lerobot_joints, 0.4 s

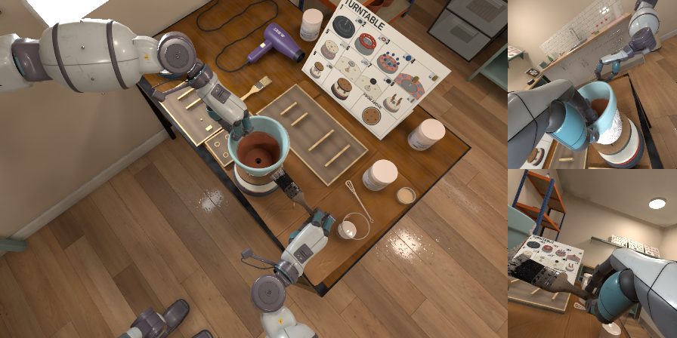R joints 62 40 -80 111 -32 -67 109, 729 -51 890, 68 20 -70, 73 -19 65, 8, tips 22 45 151, 34 73 153, 9 74 153. L joints 98 61 -89 93 -58 51 123, 717 267 996, 4 -14 -99, -29 95 -14, 0, tips 21 -47 152, 32 -65 154, 10 -66 153. Torso joints 507. Base. Camera 513 -40 1695, 22 26 -94, 73 -68 -1
{"right_j1.pos": 62.4, "right_j2.pos": 40.3, "right_j3.pos": -79.6, "right_j4.pos": 111.3, "right_j5.pos": -32.3, "right_j6.pos": -66.6, "right_j7.pos": 109.3, "right_grip.pos": 7, "right_thumb_x.pos": 21.7, "right_thumb_y.pos": 45.0, "right_thumb_z.pos": 151.4, "right_index_x.pos": 33.6, "right_index_y.pos": 73.2, "right_index_z.pos": 153.4, "right_middle_x.pos": 9.1, "right_middle_y.pos": 73.7, "right_middle_z.pos": 152.6, "left_j1.pos": 98.4, "left_j2.pos": 61.1, "left_j3.pos": -89.3, "left_j4.pos": 92.6, "left_j5.pos": -58.5, "left_j6.pos": 51.1, "left_j7.pos": 122.9, "left_grip.pos": 0, "left_thumb_x.pos": 21.1, "left_thumb_y.pos": -47.3, "left_thumb_z.pos": 152.1, "left_index_x.pos": 32.4, "left_index_y.pos": -65.4, "left_index_z.pos": 153.7, "left_middle_x.pos": 9.8, "left_middle_y.pos": -66.3, "left_middle_z.pos": 153.4, "t1.pos": 507.4, "forward.pos": 0.0, "left.pos": 0.0, "turn_left.pos": 0.0}

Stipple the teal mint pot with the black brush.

{"right_j1.pos": 64.1, "right_j2.pos": 41.4, "right_j3.pos": -78.5, "right_j4.pos": 113.4, "right_j5.pos": -29.5, "right_j6.pos": -66.3, "right_j7.pos": 107.2, "right_grip.pos": 0, "right_thumb_x.pos": 24.7, "right_thumb_y.pos": 64.5, "right_thumb_z.pos": 144.0, "right_index_x.pos": 32.0, "right_index_y.pos": 63.7, "right_index_z.pos": 150.1, "right_middle_x.pos": 8.2, "right_middle_y.pos": 62.9, "right_middle_z.pos": 148.0, "left_j1.pos": 98.6, "left_j2.pos": 61.1, "left_j3.pos": -89.4, "left_j4.pos": 92.6, "left_j5.pos": -58.8, "left_j6.pos": 51.1, "left_j7.pos": 123.3, "left_grip.pos": 0, "left_thumb_x.pos": 24.6, "left_thumb_y.pos": -74.7, "left_thumb_z.pos": 140.3, "left_index_x.pos": 30.4, "left_index_y.pos": -54.4, "left_index_z.pos": 149.0, "left_middle_x.pos": 7.7, "left_middle_y.pos": -53.2, "left_middle_z.pos": 147.0, "t1.pos": 507.2, "forward.pos": 0.0, "left.pos": -0.2, "turn_left.pos": 0.0}
